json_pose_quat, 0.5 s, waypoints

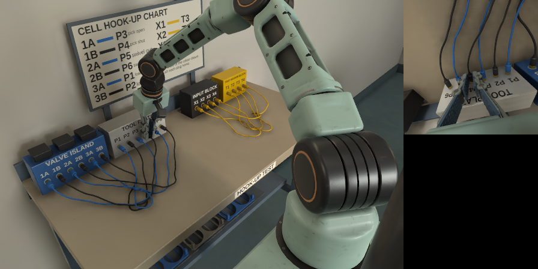R 685 -97 56, 32 -1 -95, 1 100 -1, 13. Base. Camera -83 365 620, 61 -56 -55, -69 -72 -4
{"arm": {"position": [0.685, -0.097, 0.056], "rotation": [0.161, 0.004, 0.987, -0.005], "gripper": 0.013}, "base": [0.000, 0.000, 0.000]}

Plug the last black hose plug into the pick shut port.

{"arm": {"position": [0.701, -0.097, 0.057], "rotation": [0.174, 0.001, 0.985, -0.001], "gripper": 0.000}}
